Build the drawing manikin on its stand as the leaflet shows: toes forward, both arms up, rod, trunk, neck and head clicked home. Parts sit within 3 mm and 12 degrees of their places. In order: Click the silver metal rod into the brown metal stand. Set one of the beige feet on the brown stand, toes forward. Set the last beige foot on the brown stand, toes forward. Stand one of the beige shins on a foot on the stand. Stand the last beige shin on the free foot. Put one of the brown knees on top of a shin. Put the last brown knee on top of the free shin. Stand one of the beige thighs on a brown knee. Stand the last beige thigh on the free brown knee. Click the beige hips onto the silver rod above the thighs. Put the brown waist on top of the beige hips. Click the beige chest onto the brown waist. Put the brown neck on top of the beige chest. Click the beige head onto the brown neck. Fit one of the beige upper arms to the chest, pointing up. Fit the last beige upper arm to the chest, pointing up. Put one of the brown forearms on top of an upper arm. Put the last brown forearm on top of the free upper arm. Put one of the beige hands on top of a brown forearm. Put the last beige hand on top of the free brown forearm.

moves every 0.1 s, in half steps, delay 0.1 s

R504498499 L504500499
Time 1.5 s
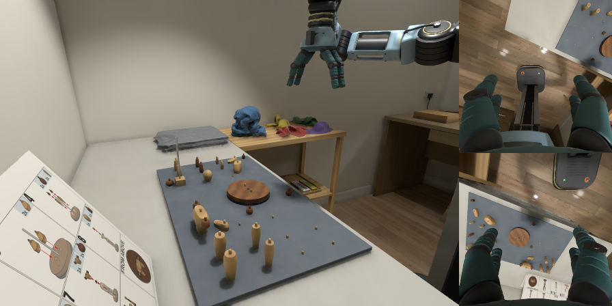C520 R557512426500600500569500428112t519434631i519566631m481566631r481434631e593487486 L603488342500600500431500572112t519566631i519434631m481434631r481566631e672463326

B502498497
B507491490
R500500502 B513482480
B519474469
B525466460
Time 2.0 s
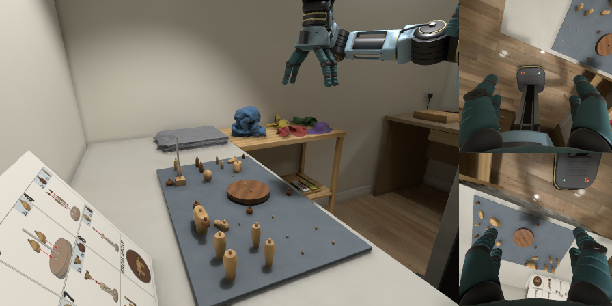C520 R552512432500600500566500425112t519434631i519566631m481566631r481434631e591487490 L595488347500600500434500575112t519566631i519434631m481434631r481566631e664463328

L497500507 B530458452
B534452446
B536449441
B538446437
B538444436
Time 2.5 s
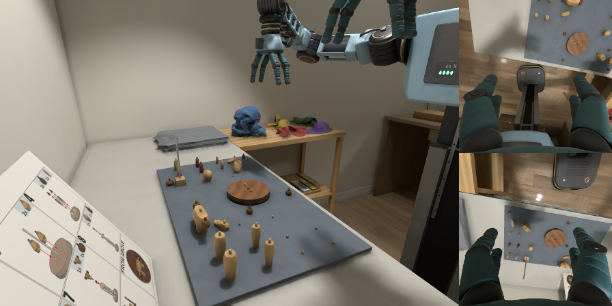C520 R529513468500600500550500414112t519434631i519566631m481566631r481434631e580487515 L555488376500600500449501586112t519566631i519434631m481434631r481566631e623463342

B538444436
B537446438
B535449442
B532454448
B528461455
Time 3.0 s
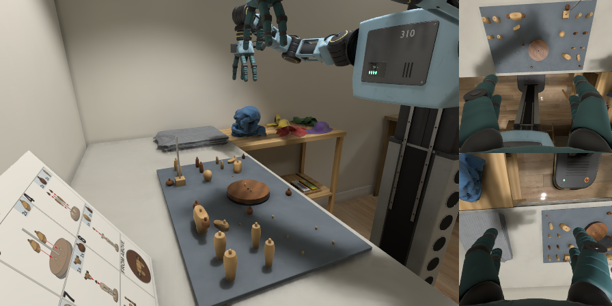C520 R513513514500600500529500404112t519434631i519566631m481566631r481434631e573487549 L517488419500600499470501595112t519566631i519434631m481434631r481566631e575463370

B523469463
B518477473
B511485483
B505494492
hold
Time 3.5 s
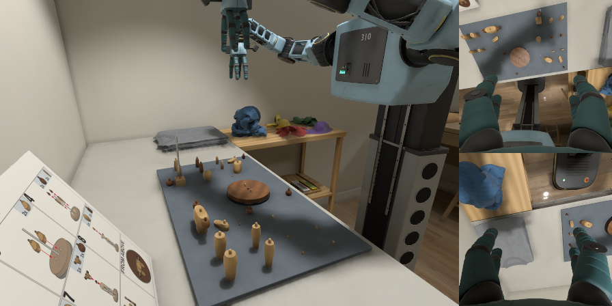C520 R509513537500600500519500402112t519434631i519566631m481566631r481434631e572487567 L502488442500600499481501598112t519566631i519434631m481434631r481566631e552463389

L507498495
hold
hold
hold
hold
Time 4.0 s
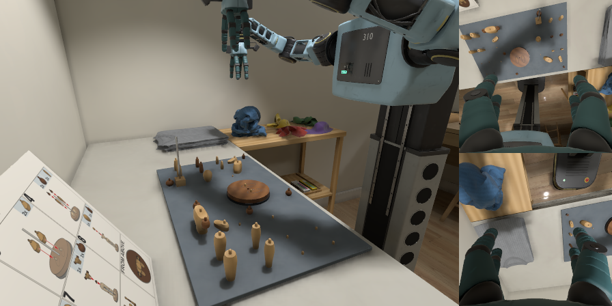C520 R509512536500600500519500402112t519434631i519566631m481566631r481434631e572487567 L503488441500600499481501598112t519566631i519434631m481434631r481566631e552463391

hold
hold
R487514466499488506500t500512500i500488500m500488500r500512500 L512510477501488496500t500488500i500512500m500512500r500488500
R467532435496476513500 L521522461502476491500e498506445
R454546407495466517500t500511500i500489500m500489500r500511500 L530534441504466487500t500489500i500511500m500511500r500489500e501504418
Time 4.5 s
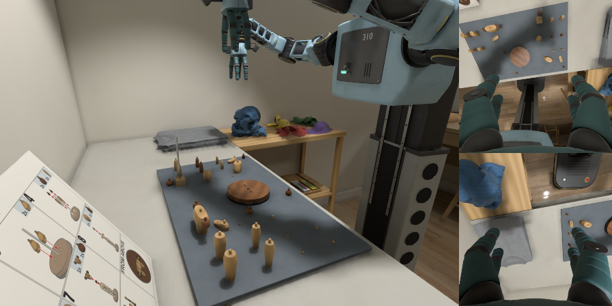C520 R508514534499600499522500403103t519441632i519560632m481560632r481440632e572487567 L504489440501600500477501597104t519559632i519440632m481440632r481560632e551464390

R450550396493464518500t500510499i500490499m500490499r500510499 L533540429505460485500t500489499i500510499m500510499r500489499e510496404
R449550394493462518500t500511500i500490500m500490500r500510500 L536542422507458482500t500489500i500511500m500511500r500489500e518492403
R449550394492462520500t500511500i500489500m500489500r500511500 L538542424509456482500t500489500i500511500m500511500r500489500e526494401
R450550396490460520500t500512500i500489500m500489500r500511500 L538542424511456482500t500488500i500512500m500512500r500488500e528506403
R450552396489460518500t500511500i500489500m500489500r500511500 L538542424511454484500t500488500i500511500m500511500r500489500
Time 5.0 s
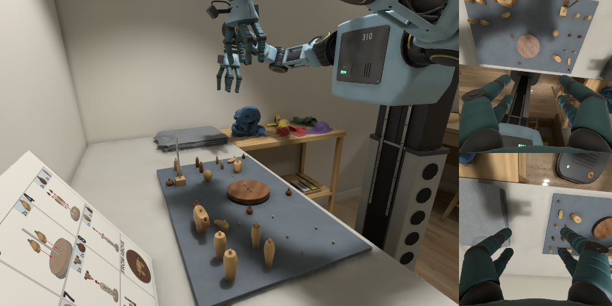C520 R496525513487599493548500412070t519458631i519544631m481544631r481456631e560497561 L510497425511599506450500587070t519542631i519456631m481456631r481544631e554463369

R450552396487462519500t500512500i500489500m500489500r500511500 L538542422511454484500t500494500i500511500m500511500r500489500
R450552396487462517500t500512500i500488500m500488500r500512500 L536542420512454486500t500495500i500505500m500505500r500495500
R450554397485462517500t500512500i500488500m500488500r500512500 L536542420513456485500t500497500i500505500m500505500r500495500
R450552397485462517500t500512500i500488500m500488500r500512500 L536544420514456487500t500496499i500505499m500505499r500495499
R448554400485462515500t500506500i500488500m500488500r500512500 L538544420514456487500t500491498i500514497m500514497r500486497
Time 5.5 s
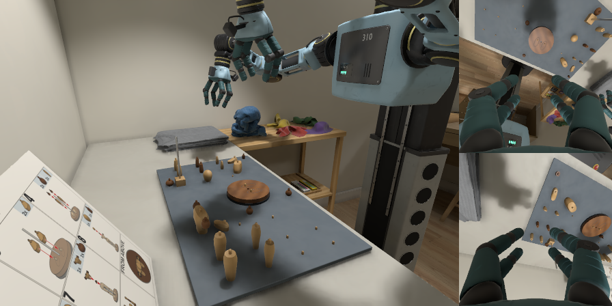C520 R484536491480596479571499429035t519476631i519528632m481528632r481472632e550508552 L517507409516597520424499566048t519532631i519467631m481467631r481533631e562468348

R448552400485462515500t500505500i500494500m500494500r500506500 L537544418514456489500t500497499i500504499m500504499r500496499
R448552400482460514500t500501499i500497499m500497499r500503499 L535542418516456489500t500502501i500498501m500498501r500502501
R448554400482462514500t500506499i500494498m500494498r500506498 L535542418517456491500
R449554402482462512500t500501500i500497500m500497500r500503500 L535542418517456493500i500496501m500496501r500504501
R449554404482462512500 L538542420517456493500
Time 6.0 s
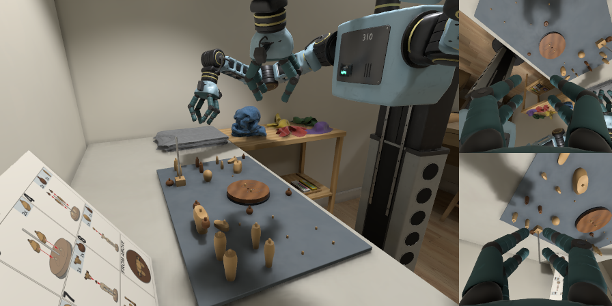C520 R472547469481590462588499452017t519484631i519517631m481517631r481482631e541516539 L524516392514592536407500537043t519530631i519471631m481471631r481529631e577477330

R447552404482462512500 L538544420517458495500
R447552404479462510500 L538544420518458497500
R448550410481464508500 L537544418516456497500
R454546419483468507500 L537544418516456497500
R472532446489480506500 L539544417516456499500
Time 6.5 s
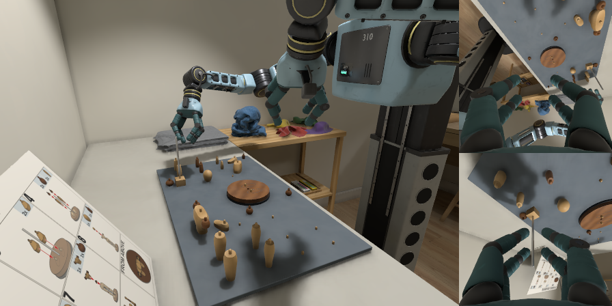C520 R461559448490583445598498479017t519483631i519517631m481517631r481483631e534519519 L531525375502586551400499505045t519530631i519469631m481469631r481530631e599485319

R487516474 L540542419516458501500
L540542419517458503500
L540542421517456503500
L540544421517456505500
L538542424515458505500
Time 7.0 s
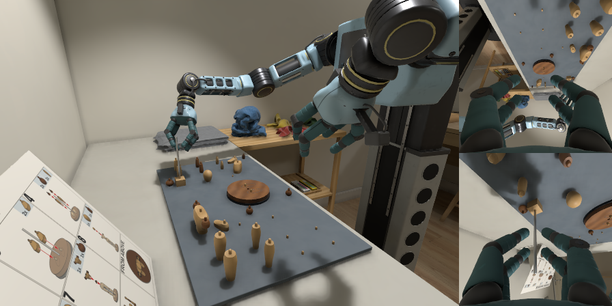C520 R458561443491581442599500485017t519483631i519517631m481517631r481483631e531518510 L539535357483578560404500473045t519530631i519469631m481469631r481530631e623489318

L528530446509472504500
L515514473
L505502493500496500500
L500498502
hold
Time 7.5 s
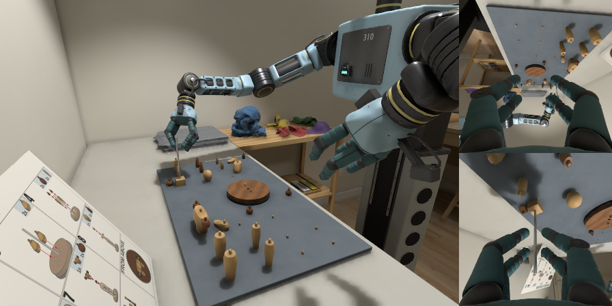C520 R458562443491581442599500485017t519483631i519517631m481517631r481483631e531518510 L543540348472574561409500458045t519530631i519469631m481469631r481530631e635489320

hold
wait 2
R505498503 L503498506
hold
hold
R503498504
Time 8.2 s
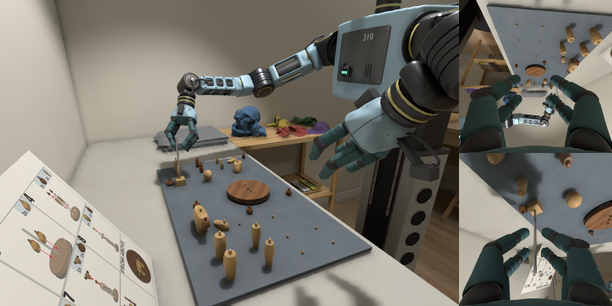C520 R458562443491581442599500485017t519483631i519517631m481517631r481483631e531519511 L543540349472575561409500458045t519530631i519469631m481469631r481530631e635489320

hold
hold
R499504486
R496508468
R496512456
R495512454 L500498502
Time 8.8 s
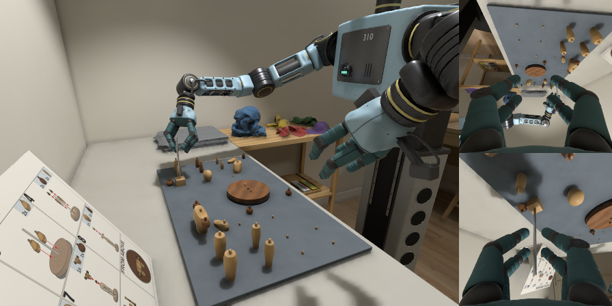C520 R458563440491581442599500485017t519483631i519517631m481517631r481483631e531518508 L543540349472575560409500458045t519530631i519469631m481469631r481530631e635489320

R497510462500500500500
R498508470
hold
hold
hold
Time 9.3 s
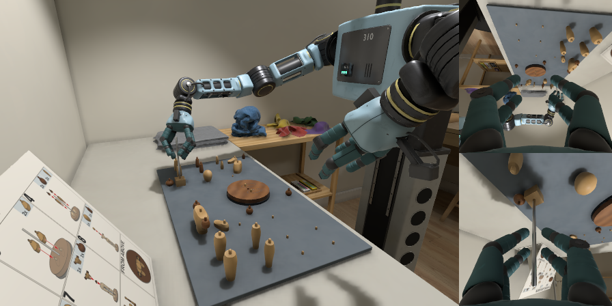C520 R457565433492581442599500486017t519483631i519517631m481517631r481483631e530516500 L543539349472575560409500458045t519530631i519469631m481469631r481530631e635489320

hold
Rt500505500i500494500m500494500r500506500 L502498502
hold
Rt500505500i500494500m500494500r500506500
Rt500505500i500494500m500494500r500506500
Rt500505500i500494500m500494500r500506500
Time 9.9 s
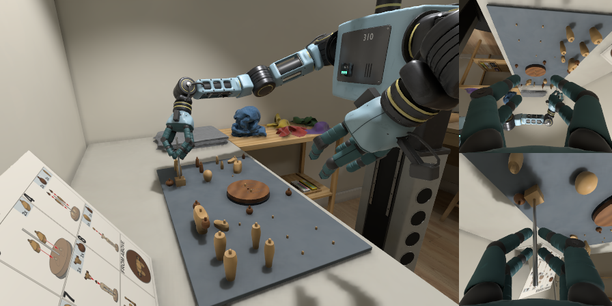C520 R457565433492581442599500485006t519489631i519511631m481511631r481489631e530516500 L543539349472575561409500458045t519530631i519469631m481469631r481530631e635489320

Rt500505500i500494500m500494500r500506500
R502500502t500503498i500495497m500496498r500504498
Rt500505497i500490495m500493496r500507496
hold
Rt500507498i500490496m500492497r500508497
R502498502m500492497r500508497
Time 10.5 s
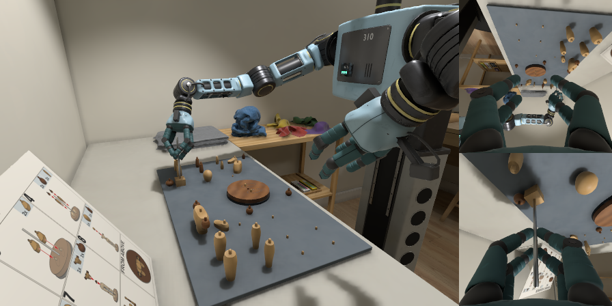C520 R457565433492581442599500485001t519491631i519508631m481506631r481494631e530516500 L543539349472575561409500458045t519530631i519469631m481469631r481530631e635489320

hold
R502496502
R502484502t500505498i500491496m500494497r500506497
R502466502t500504498i500493497m500496498r500504498
R508438500
R520420498
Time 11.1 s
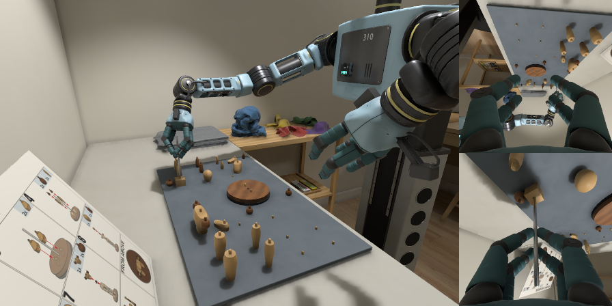C520 R457563432491581442599500486002t519491631i519509632m481506631r481494631e529516500 L543539349472575561409500458045t519530631i519469631m481469631r481530631e635489320

R551424490
R584442480
R611466473t500505498i500491496m500494497r500506497
R622482469i500490496m500493497r500507497
R626494468t500506498
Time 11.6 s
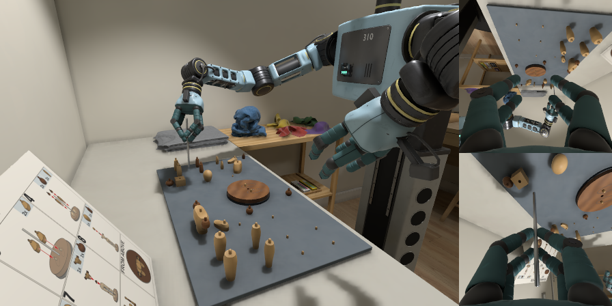C520 R468549429490581442599501485002t519491631i519509632m481506631r481494631e531517510 L543539349472574561409500458045t519530631i519469631m481469631r481530631e635489320

R628498466i500489496m500492497r500508497e528538529
R626502466
R626508466
R622520465498498498500
R615534464
